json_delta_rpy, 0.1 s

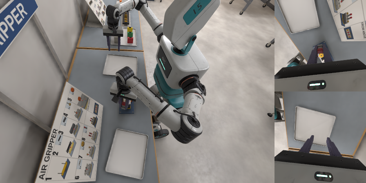R 419 -266 1030, 0 0 -100, 99 -17 0, 58. L 427 202 1007, 0 1 -100, 88 -47 0, 21. Base. Camera 499 542 1676, -21 -52 -83, -97 22 10

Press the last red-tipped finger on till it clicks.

{"left": {"position": {"x": -9.6, "y": -21.9, "z": 4.5}, "rotation": {"roll": 0.0, "pitch": 0.1, "yaw": 5.2}, "grip": 0.00}}
